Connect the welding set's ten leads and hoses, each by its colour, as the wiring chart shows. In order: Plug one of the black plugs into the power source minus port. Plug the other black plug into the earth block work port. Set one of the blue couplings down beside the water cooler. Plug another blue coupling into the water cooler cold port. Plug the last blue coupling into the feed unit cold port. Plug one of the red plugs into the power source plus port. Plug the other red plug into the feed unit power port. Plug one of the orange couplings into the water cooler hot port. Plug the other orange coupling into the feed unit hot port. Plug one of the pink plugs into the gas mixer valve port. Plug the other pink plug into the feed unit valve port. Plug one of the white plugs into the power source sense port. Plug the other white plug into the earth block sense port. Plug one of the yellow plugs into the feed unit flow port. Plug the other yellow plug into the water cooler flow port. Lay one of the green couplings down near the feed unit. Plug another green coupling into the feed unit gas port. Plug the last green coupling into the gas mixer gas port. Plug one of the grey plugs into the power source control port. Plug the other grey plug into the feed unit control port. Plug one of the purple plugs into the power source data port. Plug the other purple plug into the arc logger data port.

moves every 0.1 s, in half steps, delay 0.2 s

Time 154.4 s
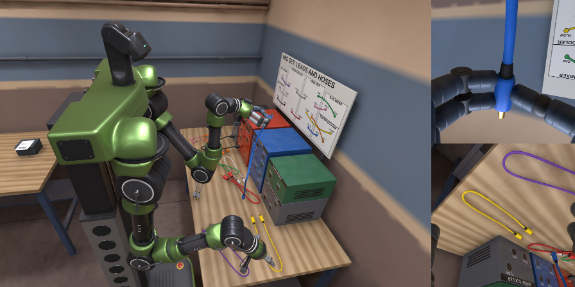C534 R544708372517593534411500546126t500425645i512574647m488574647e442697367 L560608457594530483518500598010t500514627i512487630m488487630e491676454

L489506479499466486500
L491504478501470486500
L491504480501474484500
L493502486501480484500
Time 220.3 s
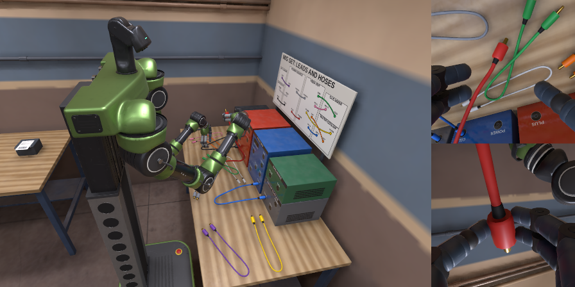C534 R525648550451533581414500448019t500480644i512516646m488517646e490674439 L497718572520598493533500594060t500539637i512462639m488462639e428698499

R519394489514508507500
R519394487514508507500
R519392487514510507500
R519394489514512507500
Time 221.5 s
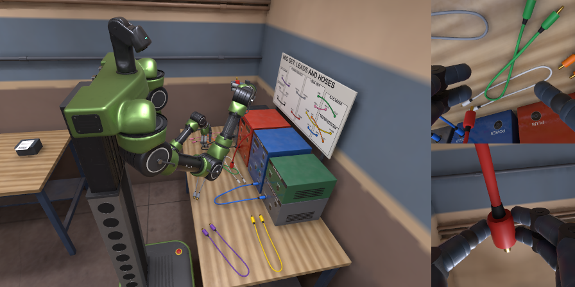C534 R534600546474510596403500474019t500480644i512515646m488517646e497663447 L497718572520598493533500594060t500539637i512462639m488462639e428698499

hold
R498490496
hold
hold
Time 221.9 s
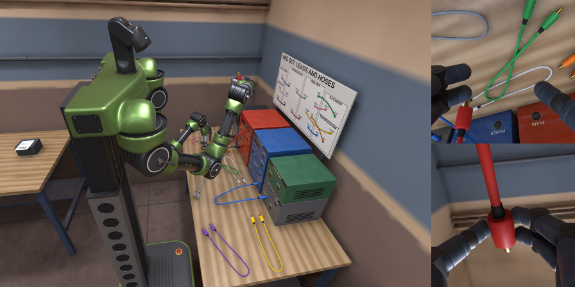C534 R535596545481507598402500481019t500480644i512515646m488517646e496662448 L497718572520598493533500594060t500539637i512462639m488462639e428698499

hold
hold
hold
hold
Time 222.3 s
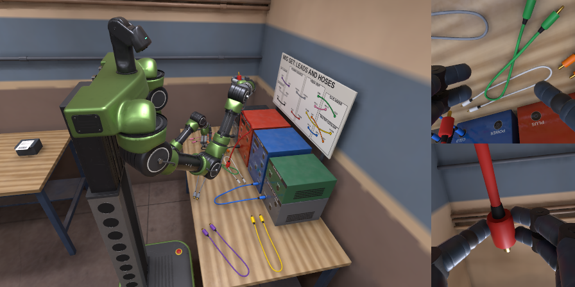C534 R535596545481506598402500481019t500480644i512515646m488517646e496662448 L497718572520598493533500594060t500539637i512462639m488462639e428698499

hold
hold
hold
hold
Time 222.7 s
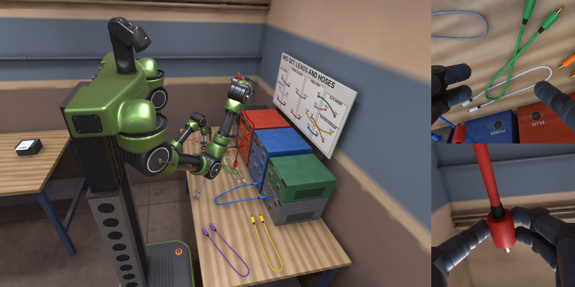C534 R535596545481506598402500481019t500480644i512515646m488517646e496662448 L497718572520598493533500594060t500539637i512462639m488462639e428698499

hold
hold
hold
hold
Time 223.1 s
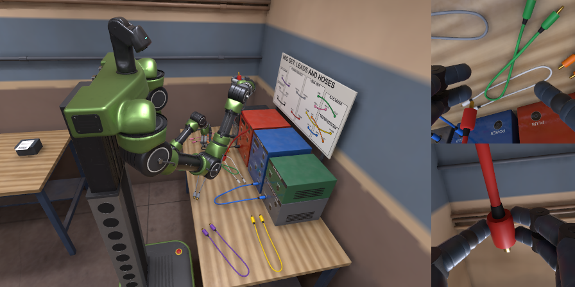C534 R535596545481506598402500481019t500480644i512515646m488517646e496662448 L497718572520598493533500594060t500539637i512462639m488462639e428698499

hold
hold
hold
hold
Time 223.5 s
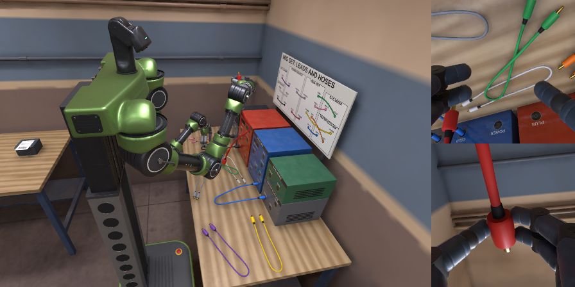C534 R535596545481506598402500481019t500480644i512515646m488517646e496662448 L497718572520598493533500594060t500539637i512462639m488462639e428698499

hold
hold
hold
hold
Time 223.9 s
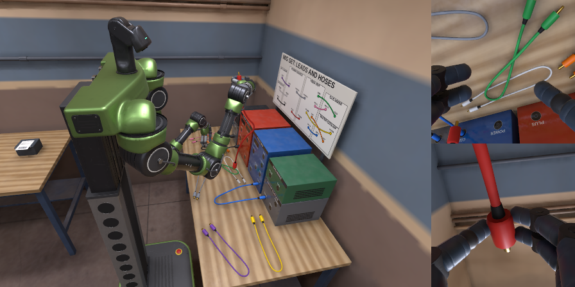C534 R535596545481506598402500481019t500480644i512515646m488517646e496662448 L497718572520598493533500594060t500539637i512462639m488462639e428698499

hold
hold
hold
hold
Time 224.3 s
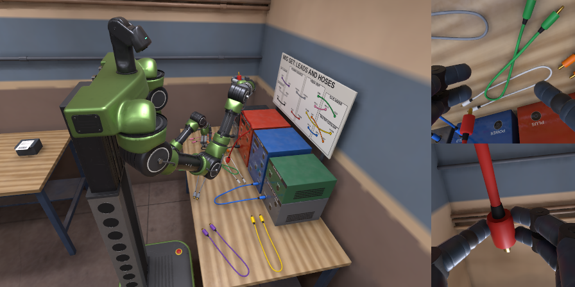C534 R535596545481506598402500481019t500480644i512515646m488517646e496662448 L497718572520598493533500594060t500539637i512462639m488462639e428698499

hold
hold
hold
hold
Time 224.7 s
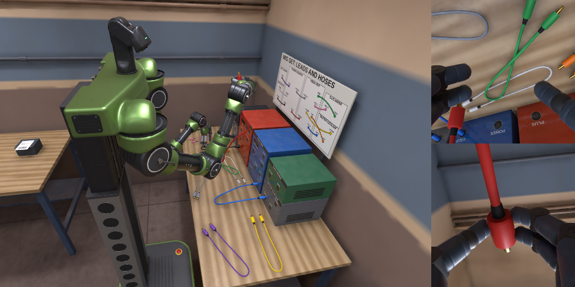C534 R535596545481506598402500481019t500480644i512515646m488517646e496662448 L497718572520598493533500594060t500539637i512462639m488462639e428698499

hold
hold
hold
hold
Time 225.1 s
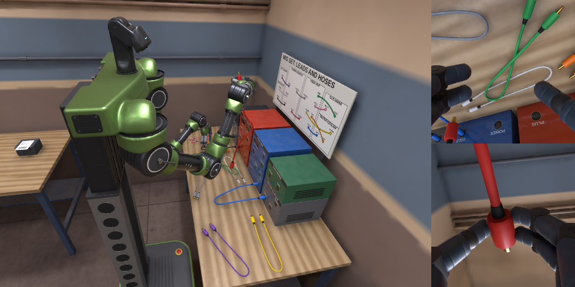C534 R535596545481506598402500481019t500480644i512515646m488517646e496662448 L497718572520598493533500594060t500539637i512462639m488462639e428698499

Ri500477488m500479491
hold
hold
hold
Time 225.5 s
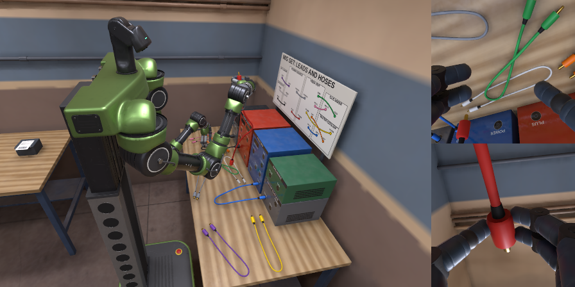C534 R535596545481506598402500481019t500480644i512515646m488517646e496662448 L497718572520598493533500594060t500539637i512462639m488462639e428698499

hold
hold
hold
hold
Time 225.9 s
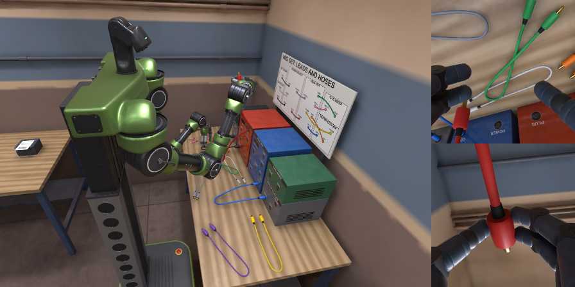C534 R535596545481506598402500481019t500480644i512515646m488517646e496662448 L497718572520598493533500594060t500539637i512462639m488462639e428698499

hold
R498498496500504500500
R498498494500506500500
R498500492500512500500
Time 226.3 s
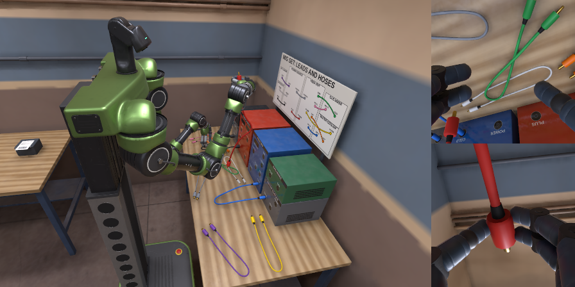C534 R535596545482506598402500482019t500480644i512515646m488517646e496663448 L497718572520598493533500594060t500539637i512462639m488462639e428698499

R499502490500518500500
R501504488500524500500
R501506488500530498500
R501506488500532498500
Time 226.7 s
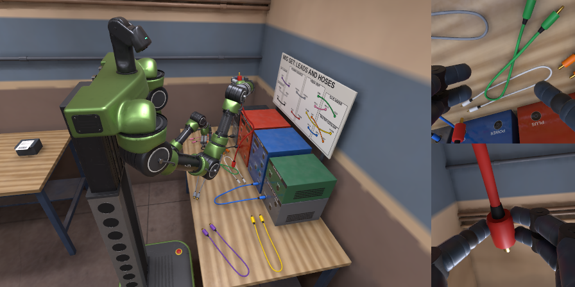C534 R536597544490507599401500490019t500480644i512515646m488517646e494664448 L497718572520598493533500594060t500539637i512462639m488462639e428698499

R501506488500534500500
R501506488500532500500
R501506486500534500500
R501506488500534500500
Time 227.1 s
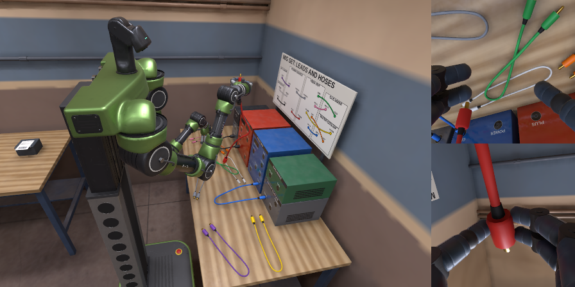C534 R537598543508507599400500508019t500480644i512515646m488517646e488667449 L497718572520598493533500594060t500539637i512462639m488462639e428698499

R501506488500534500500
R501508488498532500500
R501508488498532500500
R501508488500534500500
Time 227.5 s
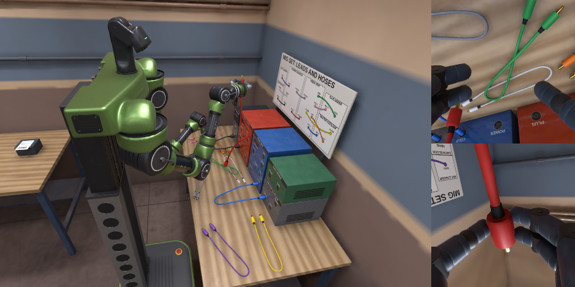C534 R538600541526507596403500526019t500480644i512515646m488517646e483668451 L497718572520598493533500594060t500539637i512462639m488462639e428698499

R501508488500534500500
R501506488500534500500
R501506488500534500500
R501506488500532500500
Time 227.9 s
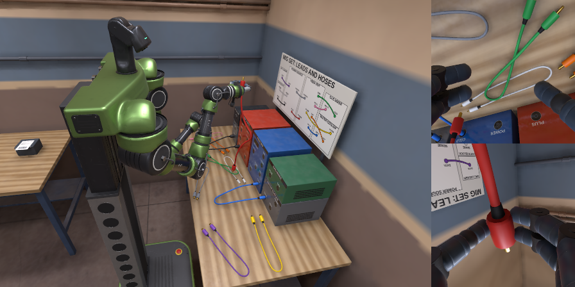C534 R539602540543508590410500543019t500480644i512515646m488517646e478669453 L497718572520598493533500594060t500539637i512462639m488462639e428698499

R503508488500534500500
R503506488500534500500
R503506488500534500500
R501506490500532500500
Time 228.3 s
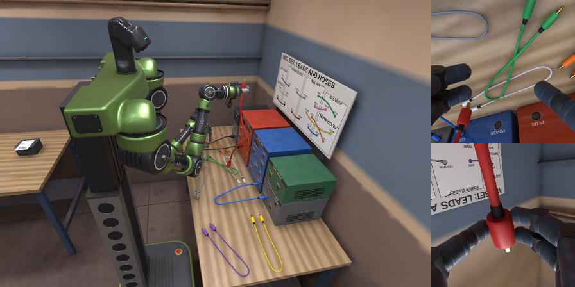C534 R540603538559508581419500559019t500480644i512515646m488517646e474668455 L497718572520598493533500594060t500539637i512462639m488462639e428698499

R501506490498532500500
R501506490498534500500
R503506490500534500500
R503508490500534500500
